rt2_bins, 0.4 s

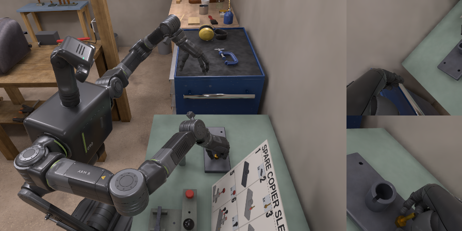R 569 130 853, -1 6 -100, 87 49 2, 13, tips 13 28 124, 19 67 125, 7 45 70, -10 42 61, -22 41 55. L 393 430 1059, 0 0 -100, -100 0 0, 96, tips 15 12 123, 21 -106 124, 4 -106 125, -13 -107 122, -28 -104 102. Base. Camera 644 -536 1617, -27 72 -64, 95 31 -6

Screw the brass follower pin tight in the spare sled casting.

0 128 128 128 128 128 128 255 128 138 128 130 119 127 128 128 128 128 128 128 128 128 128 128 128 128 128 128 128 0 128 128 128 128 128 128 128 128 128 128 128 128 128 128 128 128 128 128
